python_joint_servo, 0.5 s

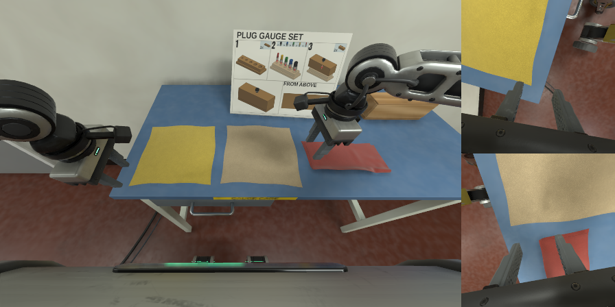R joints 96 60 -101 121 -90 84 -31, 375 -233 983, 0 0 -100, 100 2 0, 50. L joints 93 81 -99 141 80 -83 -28, 295 275 979, 10 0 -99, -99 -2 -10, 44. Torso joints 455. Base. Head 0 54. Camera 112 0 1318, 58 0 -81, 0 -100 0
right.servo_j([1.680, 1.050, -1.760, 2.104, -1.575, 1.462, -0.544])
right.gripper.move(0.050)
left.servo_j([1.615, 1.422, -1.719, 2.468, 1.403, -1.455, -0.490])
left.gripper.move(0.044)
torso.move(0.455)
base.move(0.000, 0.000, 0.000)
head.move(-0.002, 0.949)

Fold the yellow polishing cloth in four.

right.servo_j([1.624, 0.738, -1.731, 1.974, -1.586, 1.440, -0.358])
left.servo_j([1.574, 1.309, -1.722, 2.278, 1.409, -1.419, -0.572])
head.move(-0.005, 0.948)
